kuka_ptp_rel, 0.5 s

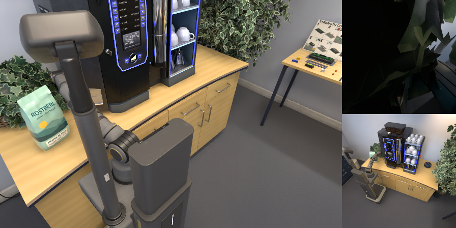R joints -13 63 -36 42 35 19 -3, 790 -18 960, 43 -7 -90, 89 -15 44, 0, tips 12 31 104, 20 41 105, 4 45 105. Torso joints 482. Base. Camera -465 303 1667, 52 -56 -64, -71 -70 3

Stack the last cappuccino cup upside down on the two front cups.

PTP_REL {A1 -1.73, A2 -9.28, A3 2.32, A4 6.77, A5 -0.84, A6 1.93, A7 -4.85}
GRIP(0.4)
SET_thumb({thumb_x 1.3, thumb_y 0.0, thumb_z 0.0})
